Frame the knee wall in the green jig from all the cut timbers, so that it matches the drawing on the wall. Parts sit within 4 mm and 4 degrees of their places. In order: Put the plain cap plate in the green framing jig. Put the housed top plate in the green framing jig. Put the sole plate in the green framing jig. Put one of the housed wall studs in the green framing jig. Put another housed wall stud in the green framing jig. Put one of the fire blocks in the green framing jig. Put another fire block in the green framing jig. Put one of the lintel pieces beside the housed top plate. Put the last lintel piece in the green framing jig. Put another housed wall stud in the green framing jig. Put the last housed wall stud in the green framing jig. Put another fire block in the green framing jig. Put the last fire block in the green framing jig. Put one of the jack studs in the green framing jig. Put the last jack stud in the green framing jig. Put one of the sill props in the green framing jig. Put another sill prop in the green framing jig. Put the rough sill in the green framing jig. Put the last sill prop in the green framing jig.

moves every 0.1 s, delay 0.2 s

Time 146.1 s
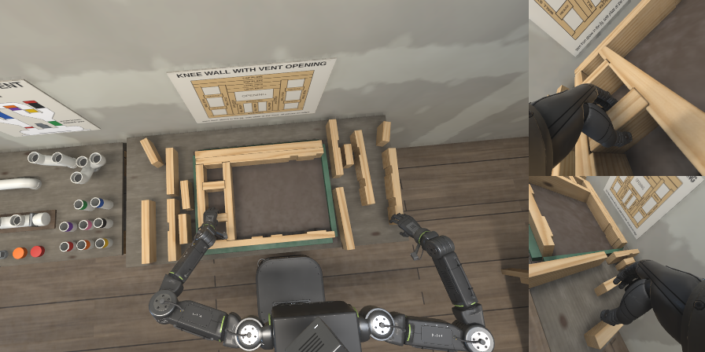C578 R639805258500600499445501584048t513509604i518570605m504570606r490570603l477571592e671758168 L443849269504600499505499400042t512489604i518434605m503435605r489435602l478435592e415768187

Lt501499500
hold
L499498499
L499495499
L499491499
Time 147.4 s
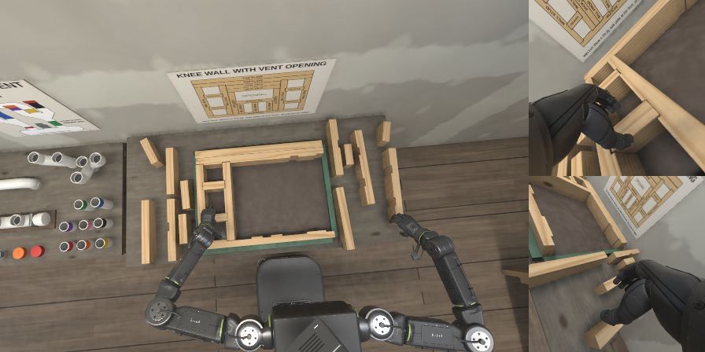C578 R639805258500600499445501584048t513509604i518570605m504570606r490570603l477571592e671758168 L442834269502600500507499400049t513492604i518430605m503431605r489430602l477429591e414764180

L465494492500480501500
L461499491500478500500
L459500491500478500500
L459500491500478500500
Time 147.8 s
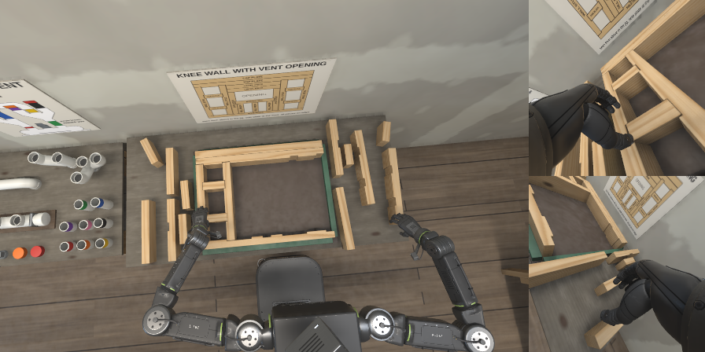C578 R639805258500600499445501584048t513509604i518570605m504570606r490570603l477571592e671758168 L434829268501600500523500403049t513492604i518430605m503431605r489430602l477429591e413763177

L460499492500478501500
L459500492500477501500
L459500492500477501500
L460500491500478501500
